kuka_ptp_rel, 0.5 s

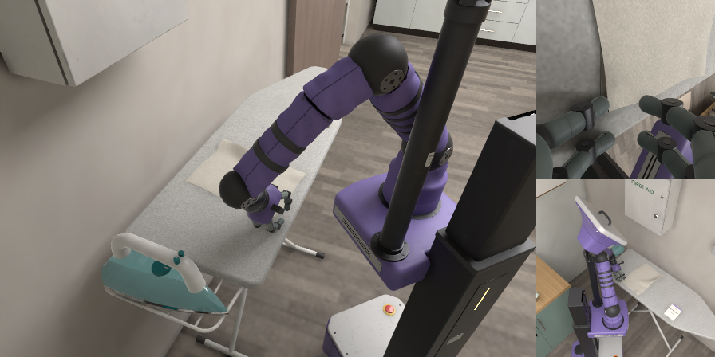R joints -106 37 -18 105 -12 71 149, 132 359 907, 36 -50 -79, 46 -64 61, 25, tips 18 -22 147, 18 20 146, -18 18 147, -18 -18 147. Torso joints 510. Camera -486 641 1609, 70 -29 -66, -38 -92 0

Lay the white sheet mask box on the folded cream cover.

PTP_REL {A1 -0.36, A2 0.60, A3 0.30, A4 -2.40, A5 0.50, A6 1.96, A7 0.08}
SET_thumb({thumb_x 0.0, thumb_y 4.8, thumb_z 0.5})
SET_index({index_x 0.0, index_y -4.6, index_z -0.2})
